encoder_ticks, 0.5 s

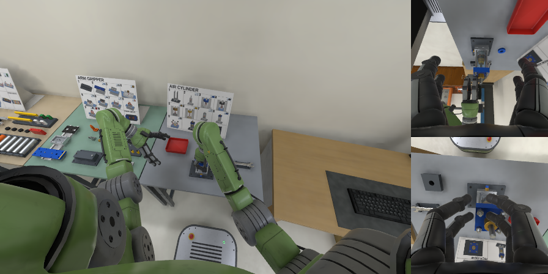R joints -37 -7 54 69 116 153 57, 416 55 167, 0 1 -100, -9 100 1, 23, tips 19 -20 147, 18 19 147, -18 20 147, -18 -19 147. L joints 34 -12 79 32 142 165 -96, 449 281 201, 0 -65 -76, 100 0 0, 126, tips 18 74 147, 18 -74 147, -18 -74 147, -18 74 147. Torso joints 813. Base. Camera 105 12 831, 58 8 -81, 14 -99 0
1630,1967,2657,2829,3365,3791,2700,23,19,-20,147,18,19,147,-18,20,147,-18,-19,147,2430,1914,2944,2414,3667,3925,952,126,18,74,147,18,-74,147,-18,-74,147,-18,74,147,813,0,0,2048

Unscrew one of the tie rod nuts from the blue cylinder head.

1629,1974,2637,2837,3370,3785,2730,23,19,-20,147,18,19,147,-18,20,147,-18,-19,147,2430,1914,2944,2414,3667,3925,951,126,18,74,147,18,-74,147,-18,-74,147,-18,74,147,813,0,0,2048
